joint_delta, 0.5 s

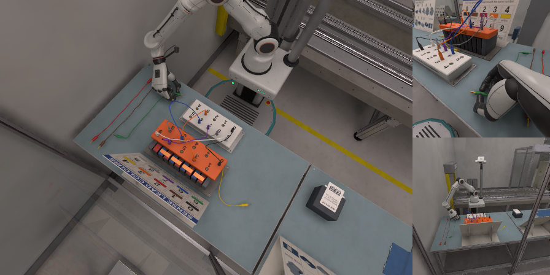R joints 58 41 102 -107 -79 109, 440 -275 -1, -13 53 -84, 97 23 0, 0, tips 25 49 155, 26 77 156, 9 61 100, -14 57 90, -30 56 80. Torso joints 525. Base. Camera 943 160 1113, -32 -14 -94, -53 85 5

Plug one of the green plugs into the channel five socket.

R499452525506490462500t500504499i501497499m500501493r500501493l500501495 B500500500
